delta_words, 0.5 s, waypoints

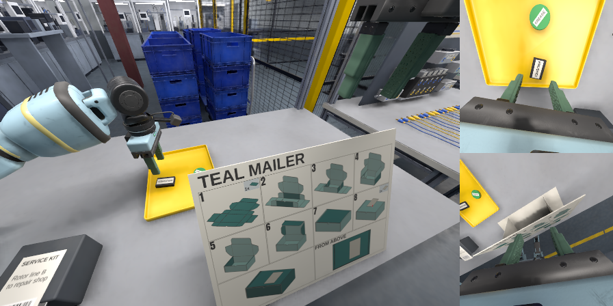R 203 76 228, 0 100 0, 100 0 1, 55. L -222 336 334, 0 100 0, 14 0 -99, 54. Base. Head 0 41. Camera 434, 0 66 75, 100 0 0

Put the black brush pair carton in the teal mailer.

R right 0 L right 3 down 79 near 3 tipaway 0 B500500500
